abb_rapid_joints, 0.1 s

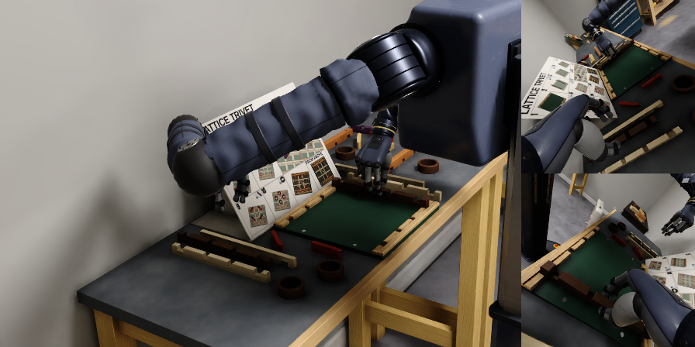R joints 15 30 -12 80 69 -93 -91, 436 -265 41, -3 0 -100, -14 99 1, 12, tips 16 31 125, 24 59 126, 6 59 125, -10 43 56, -22 42 51. L joints 53 49 -69 91 96 -58 -54, 510 180 152, 0 0 -100, -14 99 0, 43, tips 15 -17 124, 24 -76 125, 6 -76 125, -10 -40 66, -21 -39 59. Torso joints 885. Base. Camera -624 1194 866, 66 -64 -39, -72 -70 -6
T_ROB_R: MoveAbsJ [14.6,30.0,-12.2,80.4,69.0,-93.0,-91.1], vmax, fine, tool0;
T_ROB_R: g_MoveTo 12.4;
T_ROB_R: Set_thumb [15.8,31.3,124.8];
T_ROB_R: Set_index [23.5,58.5,125.9];
T_ROB_R: Set_middle [6.1,58.9,124.7];
T_ROB_R: Set_ring [-9.9,42.9,55.5];
T_ROB_R: Set_little [-22.1,42.1,51.0];
T_ROB_L: MoveAbsJ [53.3,49.0,-68.6,90.5,96.2,-58.0,-53.7], vmax, fine, tool0;
T_ROB_L: g_MoveTo 43.5;
T_ROB_L: Set_thumb [15.2,-17.4,123.9];
T_ROB_L: Set_index [23.8,-76.0,125.4];
T_ROB_L: Set_middle [6.0,-75.9,125.4];
T_ROB_L: Set_ring [-9.9,-39.8,66.0];
T_ROB_L: Set_little [-21.3,-38.6,59.4];
Set_torso [884.8];
Set_base [0.0,0.0,0.0];

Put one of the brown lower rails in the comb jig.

T_ROB_R: MoveAbsJ [14.6,29.8,-12.3,79.8,68.9,-92.7,-91.6], vmax, fine, tool0;
T_ROB_R: g_MoveTo 0.0;
T_ROB_R: Set_thumb [19.6,54.4,116.7];
T_ROB_R: Set_index [21.1,44.8,120.7];
T_ROB_R: Set_middle [5.9,50.9,120.4];
T_ROB_R: Set_ring [-10.1,42.3,56.0];
T_ROB_R: Set_little [-21.8,42.2,51.1];
T_ROB_L: MoveAbsJ [53.3,49.0,-68.6,90.5,96.2,-58.0,-53.8], vmax, fine, tool0;
T_ROB_L: g_MoveTo 43.7;
T_ROB_L: Set_thumb [15.2,-17.3,123.9];
T_ROB_L: Set_index [23.8,-75.8,125.1];
T_ROB_L: Set_middle [6.0,-76.3,125.8];
T_ROB_L: Set_ring [-9.5,-40.3,66.5];
T_ROB_L: Set_little [-21.1,-38.6,59.3];
